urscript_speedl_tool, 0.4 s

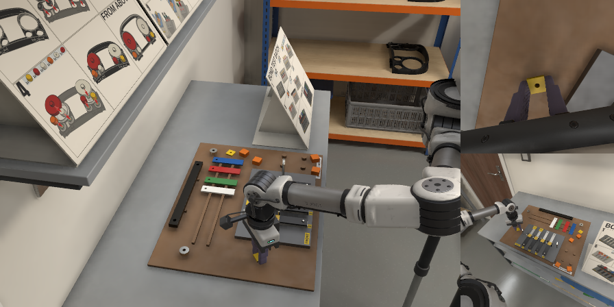R 56 895 757, 0 100 0, -39 0 92, 24. Base. Camera 915, -1 60 80, 100 2 0

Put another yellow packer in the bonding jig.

speedl(in_tool([-0.014, 0.026, -0.064, 0.00, 0.00, 0.05]), a=5)
rq_move(221)
set_base([0.000, 0.000, 0.000])
